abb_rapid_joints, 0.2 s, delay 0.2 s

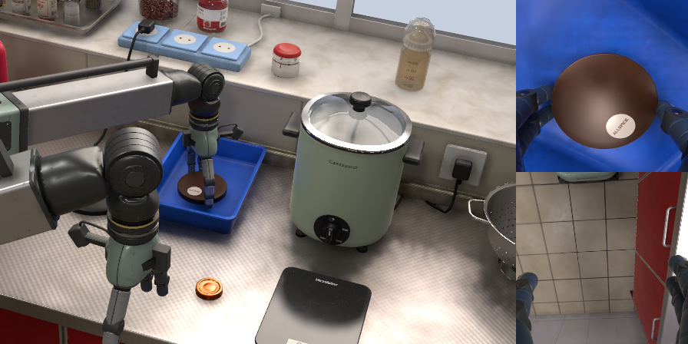R joints -27 108 185 0 -108 -63, 564 88 284, 0 0 -100, 0 100 0, 126, tips 0 -75 146, 12 74 147, -12 74 147. L joints 57 84 277 1 -82 65, 435 756 22, 3 2 -100, 53 -85 0, 100, tips 0 62 146, 12 -55 147, -12 -56 147. Torso joints 630. Camera 873 -632 1063, -19 80 -57, 96 28 9
T_ROB_R: MoveAbsJ [-26.6,108.2,185.0,0.0,-108.2,-63.4], vmax, fine, tool0;
T_ROB_R: g_MoveTo 126.1;
T_ROB_R: Set_thumb [0.0,-74.9,145.6];
T_ROB_R: Set_index [11.5,73.6,146.8];
T_ROB_R: Set_middle [-11.5,73.6,146.8];
T_ROB_L: MoveAbsJ [56.9,84.0,276.7,0.8,-82.2,64.9], vmax, fine, tool0;
T_ROB_L: g_MoveTo 99.9;
T_ROB_L: Set_thumb [0.0,61.8,145.7];
T_ROB_L: Set_index [11.5,-54.8,146.8];
T_ROB_L: Set_middle [-11.5,-55.6,146.6];
Set_torso [630.0];

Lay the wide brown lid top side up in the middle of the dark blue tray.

T_ROB_L: MoveAbsJ [56.9,83.9,277.2,0.8,-82.1,64.9], vmax, fine, tool0;
T_ROB_L: g_MoveTo 84.7;
T_ROB_L: Set_thumb [0.0,51.4,146.7];
T_ROB_L: Set_index [11.5,-47.7,147.8];
T_ROB_L: Set_middle [-11.5,-47.0,147.3];
